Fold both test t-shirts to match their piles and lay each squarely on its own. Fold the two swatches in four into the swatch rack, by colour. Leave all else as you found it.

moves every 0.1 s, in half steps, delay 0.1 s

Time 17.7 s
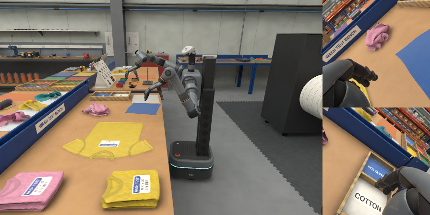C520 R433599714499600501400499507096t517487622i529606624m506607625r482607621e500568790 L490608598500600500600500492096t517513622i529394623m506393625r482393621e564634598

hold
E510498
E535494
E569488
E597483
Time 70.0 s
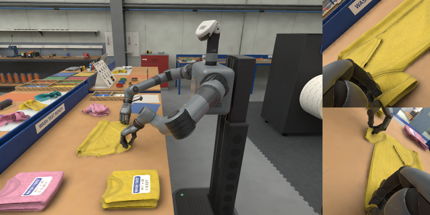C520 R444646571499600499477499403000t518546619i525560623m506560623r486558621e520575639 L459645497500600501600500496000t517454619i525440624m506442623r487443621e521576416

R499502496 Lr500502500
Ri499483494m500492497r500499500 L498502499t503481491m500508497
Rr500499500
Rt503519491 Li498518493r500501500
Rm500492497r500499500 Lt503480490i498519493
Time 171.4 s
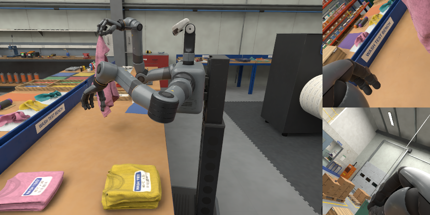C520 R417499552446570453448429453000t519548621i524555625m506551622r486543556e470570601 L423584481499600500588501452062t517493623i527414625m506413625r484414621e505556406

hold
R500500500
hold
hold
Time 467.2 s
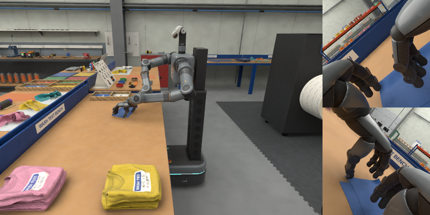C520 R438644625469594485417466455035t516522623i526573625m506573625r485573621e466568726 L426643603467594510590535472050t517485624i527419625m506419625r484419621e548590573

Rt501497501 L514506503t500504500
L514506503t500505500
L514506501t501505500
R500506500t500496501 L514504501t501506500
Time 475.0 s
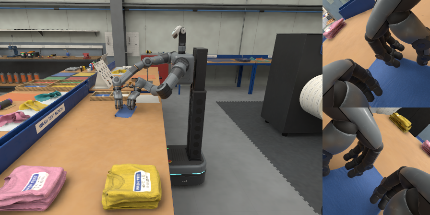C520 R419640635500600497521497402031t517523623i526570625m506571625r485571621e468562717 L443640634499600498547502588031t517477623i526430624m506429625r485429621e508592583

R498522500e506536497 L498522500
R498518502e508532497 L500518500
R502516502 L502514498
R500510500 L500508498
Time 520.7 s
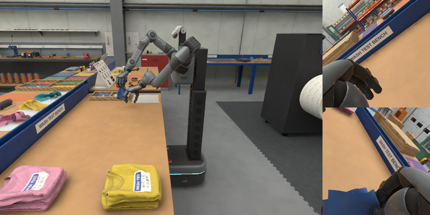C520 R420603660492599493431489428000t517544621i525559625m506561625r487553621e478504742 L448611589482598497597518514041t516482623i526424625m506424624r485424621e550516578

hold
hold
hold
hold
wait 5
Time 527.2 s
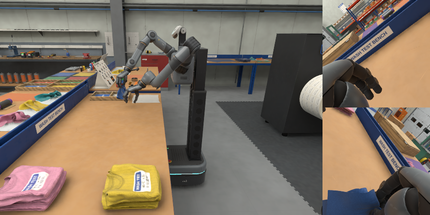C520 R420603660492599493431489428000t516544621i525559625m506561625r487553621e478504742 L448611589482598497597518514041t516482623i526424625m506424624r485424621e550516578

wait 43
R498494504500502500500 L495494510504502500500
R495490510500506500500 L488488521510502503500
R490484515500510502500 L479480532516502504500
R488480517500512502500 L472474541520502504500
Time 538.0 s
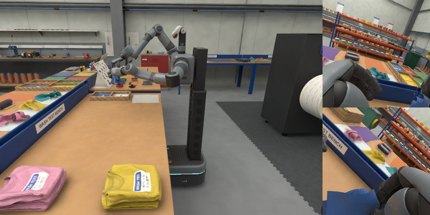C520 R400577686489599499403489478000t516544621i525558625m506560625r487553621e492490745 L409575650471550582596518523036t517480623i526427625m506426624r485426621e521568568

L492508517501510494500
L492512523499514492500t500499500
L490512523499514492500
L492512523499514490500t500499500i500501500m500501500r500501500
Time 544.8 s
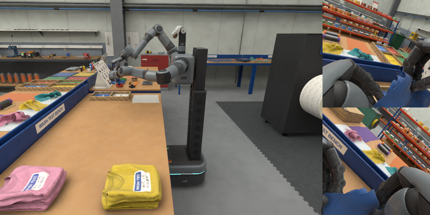C520 R400576686489599499403489478000t516544621i525558625m506560625r487553621e492490745 L406585666495552585600506503007t517464623i525441624m506440624r486442621e506565574

Lt501490496i499507498m500504499
Lt503477490i499514495m500507497
Lt503476488i499514494m500508497
Li499514494r500502500
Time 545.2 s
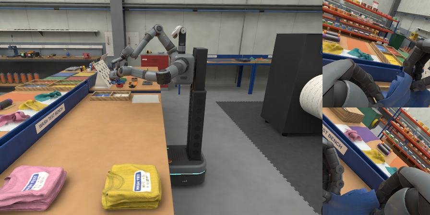C520 R400576686489599499403489478000t516544621i525558625m506560625r487553621e492490745 L406585666495552585600506503000t517458621i524445623m506444623r487445621e506565574

Lt504479489i499516493
Lm500507497
Lt505481491r500501500
Lm500507497r500501500
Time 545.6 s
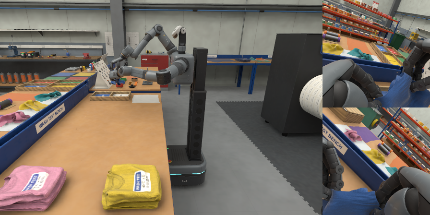C520 R401576686489599499403488477000t516544621i525558625m506560625r487553621e492490745 L406585666494552585600506503000t516453619i524445623m506445623r487447621e506565574

L498500502i499516493
Lm500507497r500501500
Lt505482491m500507497r500501500
Lr500501500
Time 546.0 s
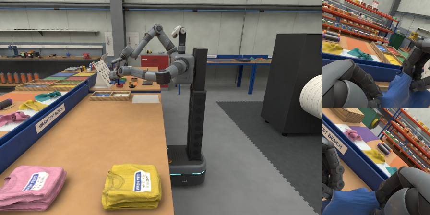C520 R400577686489599499403489478000t516544621i525558625m506560625r487553621e492490745 L406585667495552585600506503000t516451619i524445624m506446623r487447621e506565574

Lm500507497r500501500
Li499518493
Lr500501500
Lt505482490m500508496
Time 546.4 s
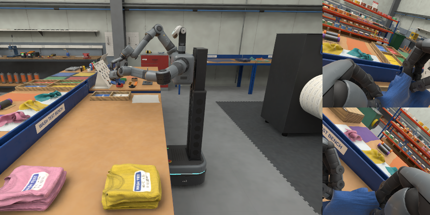C520 R400576686489599499403489478000t516544621i525558625m506560625r487553621e492490745 L406585666495552585600506503000t516451619i524444624m506446624r487449621e506565574

Lt505481490i498519492r500501500
hold
Lm500508496
Lr500501500
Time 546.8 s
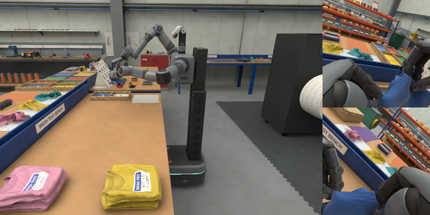C520 R400576686489599499403489478000t516544621i525558625m506560625r487553621e492490745 L406585666495552585600506503000t515451619i524444625m506446624r487450621e506565574

Lt505480490
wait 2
Li498520491m500509496
Rt504522490i499483493m500489496
Rt503509497i499490497m500493498r500502500e495504512
Rt501491501i500502499m500502499r499507499 Lr500501500
Rt501486502i501506500m500504499r499507499e492506517
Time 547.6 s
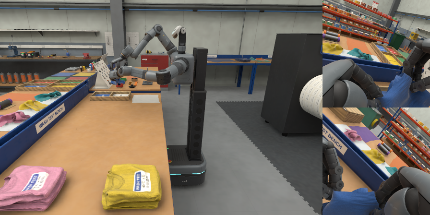C520 R400576686489599499403489478000t516543622i525558625m506560625r487554621e491491746 L406585666495552585600506503000t515451619i524444625m506446624r487451621e506565574

R500496500t500485502i501507500m500505500r499509500
Rt500491501
R502500500t500497500i500501500 Lt506479489
Rt500501500 Lm500510495
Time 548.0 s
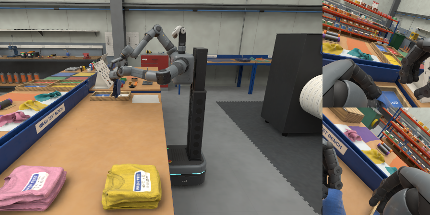C520 R400576686489599499403489478020t517528624i525565625m506564625r486564621e490491748 L406585666494552585600506503000t515451620i524445625m506446625r487451621e506565574

R500498500t500495500i500505500m500506500r499506500e497504508
Rt500498500i500503500m500503500r500503500e495506514
R500496502t500495500i500505500m500505500r500505500e492506515 L500498502
R500494502t500495500i500505500m500505500r500505500e492506515
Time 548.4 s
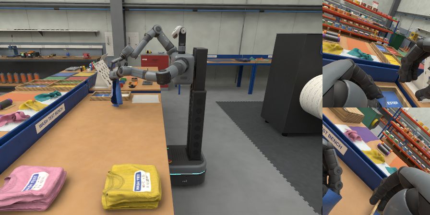C520 R400576686489599499403489478025t517526624i525568625m506568625r486568621e490492749 L406585666495552585600506503000t515451620i524445625m506446625r487451621e506565574

R502488502t500494500i500505500m500505500r499506500e494508522 L500496500
R501480506i500504500m500504500e495510532 L503496494
R501468510t500496500i500504500m500503500r500504500e496508538 L503494490
R502462516m500503500e500508542 L503494486
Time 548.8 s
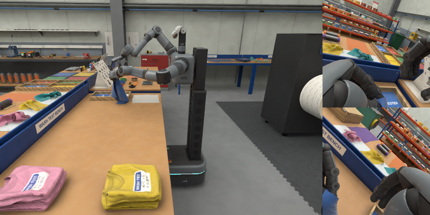C520 R400571688488599499403488478038t517520623i526574625m506574625r485574621e488494757 L406584665494552585600506503000t515451620i524445625m506446625r487451621e507564573

R502466520t500495500i500504500m500505500r500504500e502508540 L504492484498500500500
R502478524t500494500i501506500m500506500r499506500e502508536 L504488484496498502500
R500488524500500504500e503508534 L504482484489496505500
R501498526499500506500i500503500r500503500e505510535 L505478486485494509500
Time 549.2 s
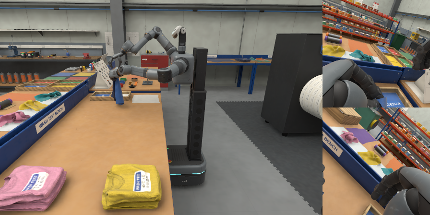C520 R401566692488599498403488478049t517514624i527579625m506580625r484580621e489495763 L407582662493554584600507504000t515451620i524445625m506446625r487451621e508562572

R501500528499500506500e504514539 L505466486481492510500
R503502528497500506500e502520544 L508458485481492510500
R503502530497500508500e504518545 L508450483481492510500
R501502534499500508500 L508444481481492510500
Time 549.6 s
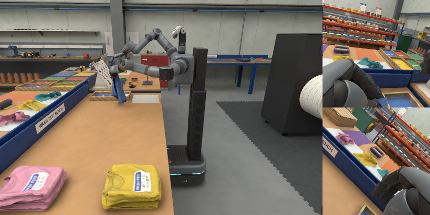C520 R401566699482598497404482478051t517513624i527581625m506581625r484581621e490499774 L408573658483565574598516508000t515451620i524445625m506446625r487451621e512557571

R500500536499500506500 L508436479481492510500
R504500539497498506500e509526549 L508430479481490510500
R504500541497500506500e511530553 L508422481481490510500
R502500544497500506500 L508416481479492510500
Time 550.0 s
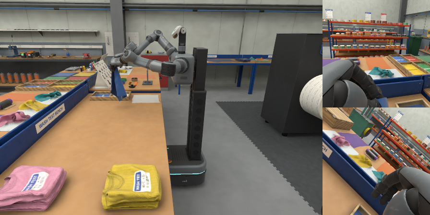C520 R401566706478597496405477478052t517513624i527581625m506581625r484581621e491502781 L409560653474572564596524512000t515451620i524445625m506446625r487451621e514551570

R502500538499500506500 L508424483481494508500e506460503
R503500528500500504500 L508442485487494507500
R502500516500500502500 L505464488493496505500
hold
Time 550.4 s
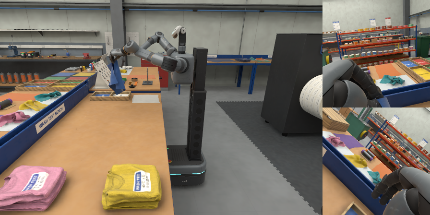C520 R402566713474596495406474478052t517513624i527581625m506581625r484581621e495506789 L410546650466578553594531513000t515451620i524445625m506446625r487451621e515543570

hold
hold
hold
hold
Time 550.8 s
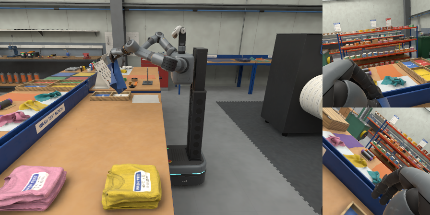C520 R401566714474596495406474478052t517513624i527581625m506581625r484581621e495506789 L410545649466578553594532514000t515451620i524445625m506446625r487451621e515543570

hold
R500498498
hold
hold
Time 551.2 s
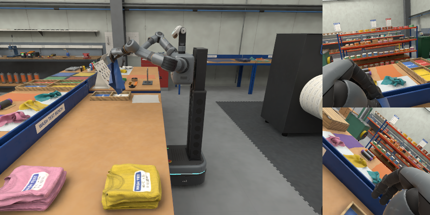C520 R401566713474596495406474478052t517513624i527581625m506581625r484581621e495506789 L410545649466578553594532513000t515451620i524445625m506446625r487451621e515543570

hold
hold
hold
hold
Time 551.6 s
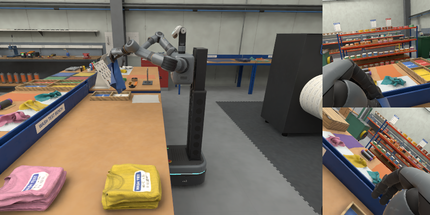C520 R401566713474596495406474478052t517513624i527581625m506581625r484581621e495506789 L410545649466578553594532513000t515451620i524445625m506446625r487451621e515543570

hold
hold
hold
hold
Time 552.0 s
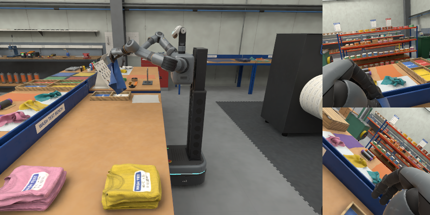C520 R401566713474596495406474478052t517513624i527581625m506581625r484581621e495506789 L410545649466578553594532513000t515451620i524445625m506446625r487451621e515543570

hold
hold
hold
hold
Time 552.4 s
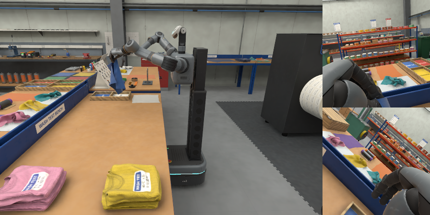C520 R401566713474596495406474478052t517513624i527581625m506581625r484581621e495506789 L410545649466578553594532513000t515451620i524445625m506446625r487451621e515543570

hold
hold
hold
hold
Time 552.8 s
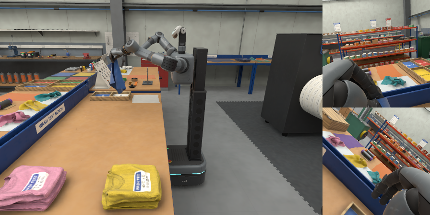C520 R401566713474596495406474478052t517513624i527581625m506581625r484581621e495506789 L410545649466578553594532513000t515451620i524445625m506446625r487451621e515543570

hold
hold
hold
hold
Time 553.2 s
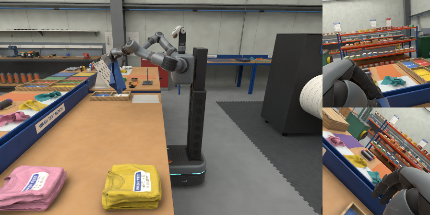C520 R401566713474596495406474478052t517513624i527581625m506581625r484581621e495506789 L410545649466578553594532513000t515451620i524445625m506446625r487451621e515543570

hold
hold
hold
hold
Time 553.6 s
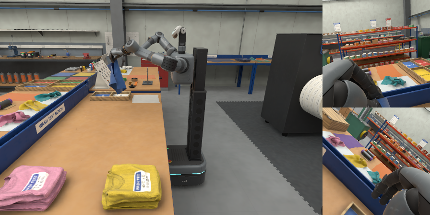C520 R401566713474596495406474478052t517513624i527581625m506581625r484581621e495506789 L410545649466578553594532513000t515451620i524445625m506446625r487451621e515543570

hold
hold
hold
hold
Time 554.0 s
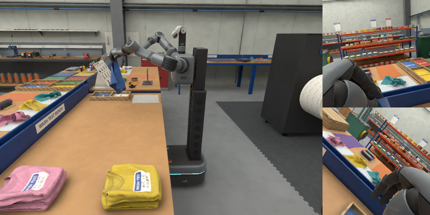C520 R401566713474596495406474478052t517513624i527581625m506581625r484581621e495506789 L410545649466578553594532513000t515451620i524445625m506446625r487451621e515543570

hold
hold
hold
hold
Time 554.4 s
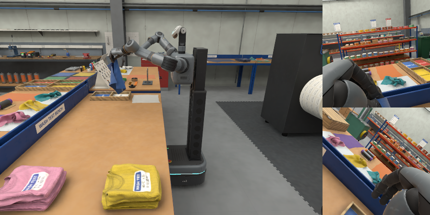C520 R401566713474596495406474478052t517513624i527581625m506581625r484581621e495506789 L410545649466578553594532513000t515451620i524445625m506446625r487451621e515543570

R500502498
R501506494500496498500
R501512486500494496500e488510499
R500518478501492494500e480518498
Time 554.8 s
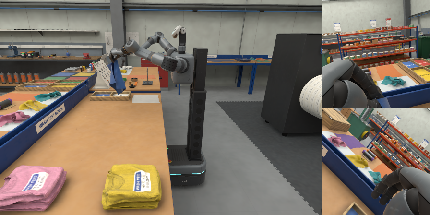C520 R401567712475597495406475476052t517513624i527581625m506581625r484581621e495506789 L410545650466578553594532513000t515451620i524445625m506446625r487451621e515543570

R499522472501490492500e474522495
R501526466499488490500e470528495
R504532462497486490500e466534497
R506536456497484488500e462542496
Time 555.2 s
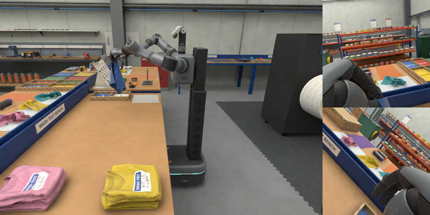C520 R402572706482598493407481469052t517513624i527581625m506581625r484581621e489511788 L410545649466578553594532514000t515451620i524445625m506446625r487451621e515543570

R507536452495482485500e460552496
R509538451492480483500e462560498
R509538451488480483500e464566498 L500498500
R511536451484480482500e466572499
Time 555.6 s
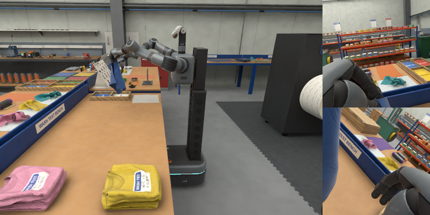C520 R404581695495599487411490457052t517513624i527581625m506581625r484581621e481522787 L410545649466578553594532514000t515451620i524445625m506446625r487451621e515543570

R512534455480480482500e472580503
R512528463478482482500e478584504
R509524471474484483500e483588504
R504520480470486483500e491594507
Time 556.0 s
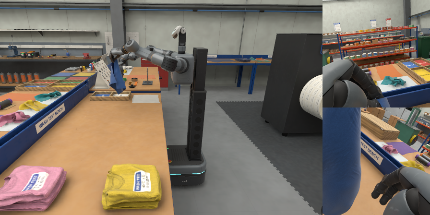C520 R407587685511596473417494445052t517513624i527581625m506581625r484581621e474538787 L410545649466578553594532514000t515451620i524445625m506446625r487451621e515543570

R501518490467488485500e499596508 Le500498500
R498516502467492487500e507596509
R493514513467494489500e515590510
R488514525467498489500e519584508
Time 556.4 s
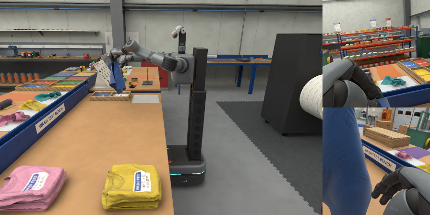C520 R407591683524585453420489441052t517513624i527581625m506581625r484581621e474559789 L410545649466578553594532513000t515451620i524445625m506446625r487451621e515543570

R485514533467502491500e525578509
R484514539469504493500e529570509
R484516543472506495500e529562507
R486516543476506496500e528554505
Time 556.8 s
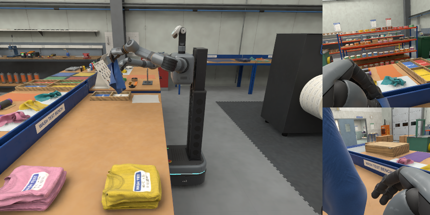C520 R404593690528569434419480445052t517513624i527581625m506581625r484581621e479576791 L410545650466578553594532513000t515451620i524445625m506446625r487451621e515543570

R488516543480506496500e528546505
R490512539484506496500e524538504
R493510531486506499500
R494508522490504499500
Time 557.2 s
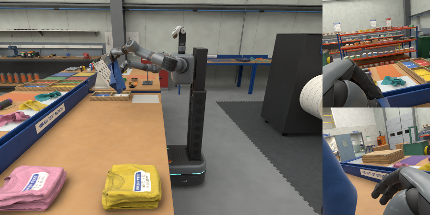C520 R401596699526559423416475452052t517513624i527581625m506581625r484581621e485586792 L410545650466578553594532513000t515451620i524445625m506446625r487451621e515543570

R497506512
R500502504
hold
hold
L502500500498502500500
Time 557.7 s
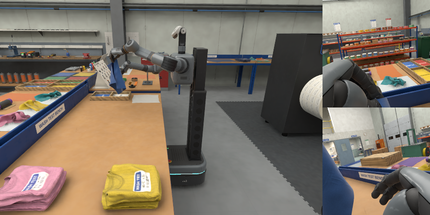C520 R401597701525556421415474454052t517513624i527581625m506581625r484581621e487589792 L410545649466578553594532513000t515451620i524445625m506446625r487451621e515543570

L500500500498506500500
L500500500498514502500
R500500500 L500500500498522502500
L498500498496528504500
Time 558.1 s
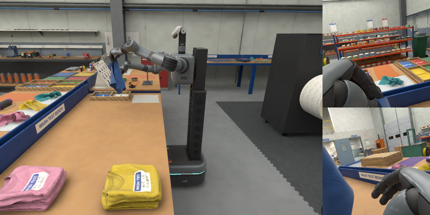C520 R401597701525556421415474454052t517513624i527581625m506581625r484581621e487588792 L411545650469578554594532508000t515451620i524446625m506446625r487451621e516543570

L496500498496532504500
L496500498496532504500
L498498500498532504500
L498498500498532504500
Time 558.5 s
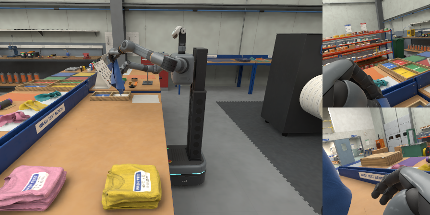C520 R401597701525556421415474454052t517513624i527581625m506581625r484581621e487588792 L410545649479579558593535486000t515451620i524446624m506445625r487451621e514543570

L498500500496532504500
L498500502496532504500e469514511
L498500502496532504500
L498498500496532504500
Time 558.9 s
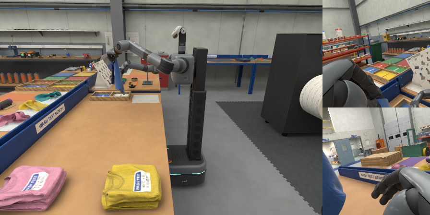C520 R401597701525556421415474454052t517513624i527581625m506581625r484581621e487588792 L410545649491580559586536464000t514451620i524446624m506445625r487451621e509547572

L498500500496532504500
L498498500496532504500
L498500500496534504500
L498500502496532504500
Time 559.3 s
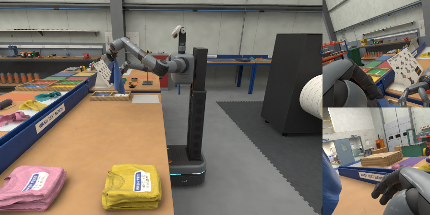C520 R401597701525556421415474454052t517513624i527581625m506581625r484581621e487588792 L410545649503582558573537443000t514451620i524446624m506445625r487451621e500551576

L498500502496532504500
L498498502496532504500
L498498502496532504500
L498498504496532504500
